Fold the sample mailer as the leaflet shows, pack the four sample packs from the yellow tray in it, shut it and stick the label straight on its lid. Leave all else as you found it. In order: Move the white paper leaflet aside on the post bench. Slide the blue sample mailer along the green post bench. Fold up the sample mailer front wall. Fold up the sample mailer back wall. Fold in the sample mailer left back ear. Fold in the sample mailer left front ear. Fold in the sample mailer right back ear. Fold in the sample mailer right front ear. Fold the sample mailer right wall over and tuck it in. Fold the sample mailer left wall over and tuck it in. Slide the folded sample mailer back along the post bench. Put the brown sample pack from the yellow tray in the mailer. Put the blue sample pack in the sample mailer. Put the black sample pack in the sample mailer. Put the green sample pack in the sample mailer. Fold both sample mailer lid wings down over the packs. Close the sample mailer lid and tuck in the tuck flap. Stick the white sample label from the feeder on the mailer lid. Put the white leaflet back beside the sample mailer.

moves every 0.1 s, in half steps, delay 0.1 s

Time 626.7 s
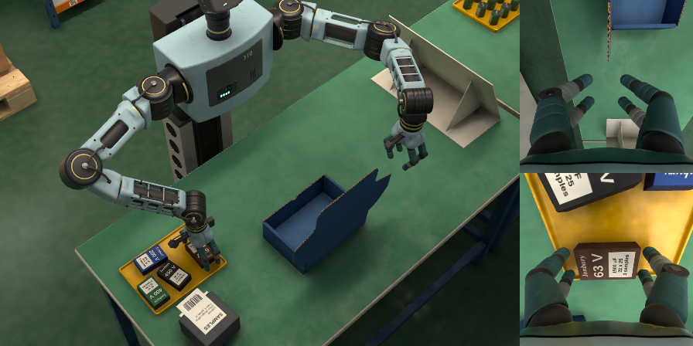C553 R451919500499600499438500579098t519443631i519557631m481557631r481443631e384827502 L591862538502600501434500575036t519526631i519474631m481474631r481526631e579823612

hold
hold
Rt500512500i500489500m500488500r500512500
hold
Rt500511500i500489500m500489500r500511500
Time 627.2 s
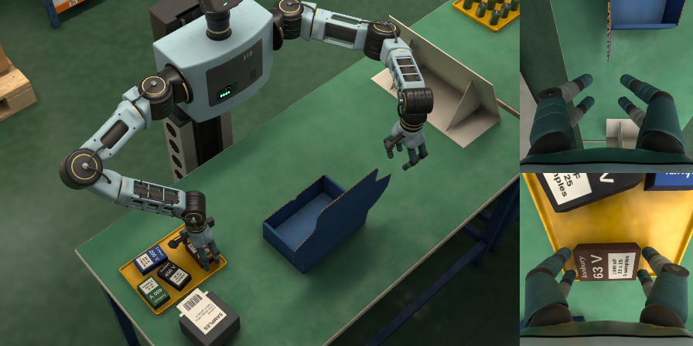C553 R450919500500600499438500579083t519451631i519551632m481550631r481450631e384827502 L591862539502600502434500575036t519526631i519474631m481474631r481526631e579823612

Rt500499500i500497500m500501500r500504500
Rt500506501i500492501m500491501r500508501
Rt500518500i500474499m500472499r500526499
Rt500530496i500457493m500455492r500542492
Rt500531495i500453491m500452490r500546490
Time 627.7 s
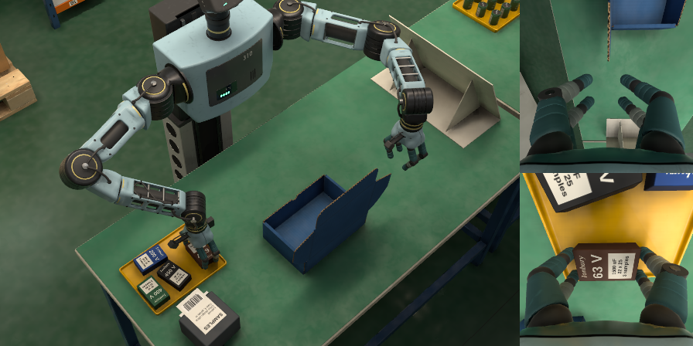C553 R450919500500600499438500579078t519453631i519548632m481548632r481454632e384827502 L591862539502600502434500575036t519526631i519474631m481474631r481526631e579823612

hold
Rt500527497i500457493m500456492r500540492
Rt500524498i500462495m500461494r500536494
Rt500521498i500465495m500464495r500532495
Rt500520498i500467496m500466496r500530496
Rt500519499i500469497m500468497r500529497
R500496503t500518499i500470497m500469497r500527497
R500480503m500470497
R503462503
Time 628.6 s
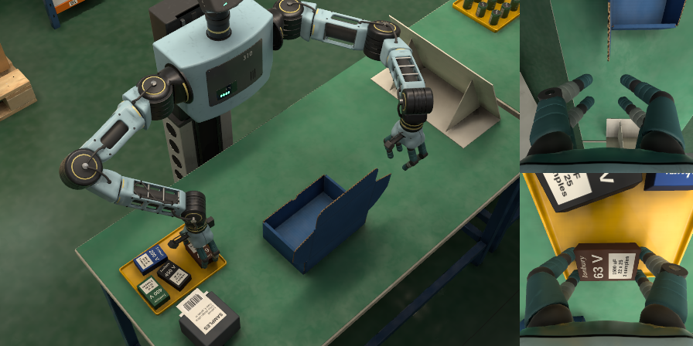C553 R450919500500600499438500579077t519455631i519548631m481548631r481455632e384827502 L591862539502600502434500575036t519526631i519474631m481474631r481526631e579823612

R515448508m500469497
R532440512
R558434522
R579430527
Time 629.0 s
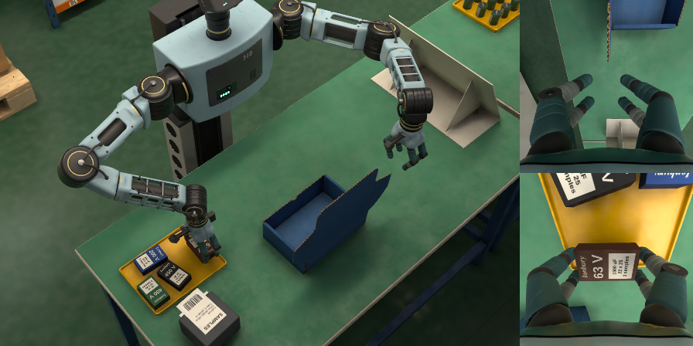C553 R454910501500600499438501579077t519455631i519548631m481548631r481455632e384825501 L591862539502600502434500575036t519526631i519474631m481474631r481526631e579823612

R594430533500498500500
R599434536e595480448
R603444538500496500500
R605454539
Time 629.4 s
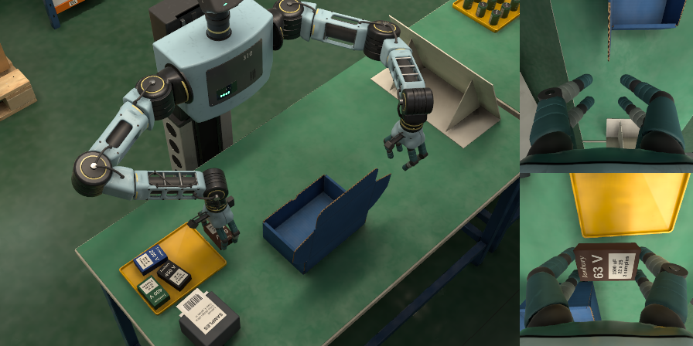C553 R469899506500600499438501578077t519455631i519548631m481548631r481455632e399823493 L591862538502600502434500575036t519526631i519474631m481474631r481526631e579823612

R608466540
R610470540502496499500e627486476
R612474538 Le499506496
R612476538500496497500e624488497
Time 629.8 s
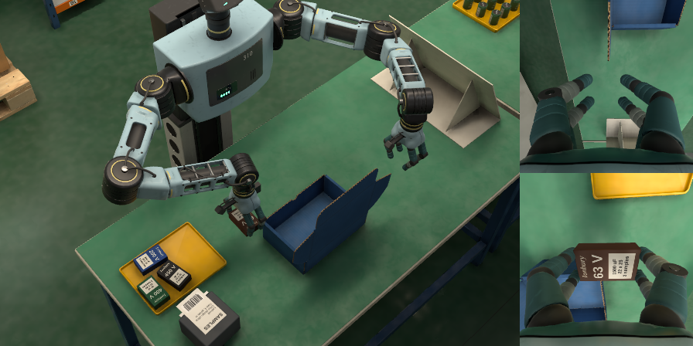C553 R488893513499600499436500577077t519455631i519548631m481548631r481455632e421820488 L592862539502600502434500575036t519526631i519474631m481474631r481526631e579822613

R612482538
R613486537499498498500
R616494540499498498500
R616500543
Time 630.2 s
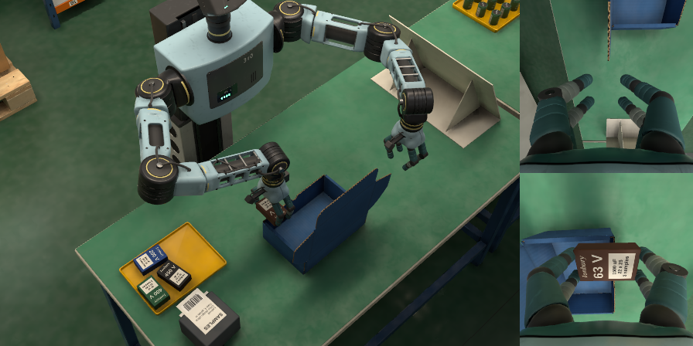C553 R507890519499600499435500576077t519455631i519548631m481548631r481455632e442820490 L592862539502600501434500575036t519526631i519474631m481474631r481526631e579824612

R617502545500498497500e615510541
R616502543500498497500
R616502540500496497500
R615506539
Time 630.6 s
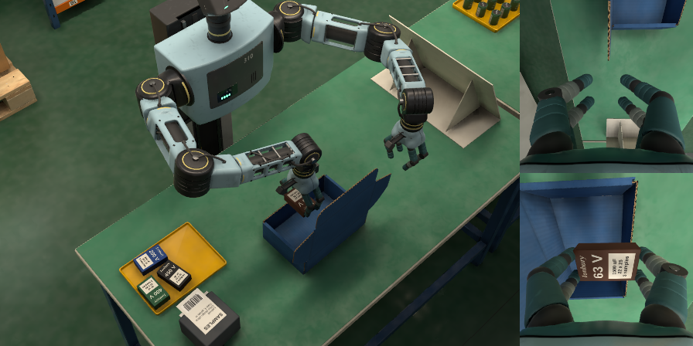C553 R528891526498600499434500575077t519455631i519548631m481548631r481455632e461822498 L592862539502600501434500575036t519526631i519474631m481474631r481526631e579824612

R606520535
R593538531e580528571
R569556522
R544570515
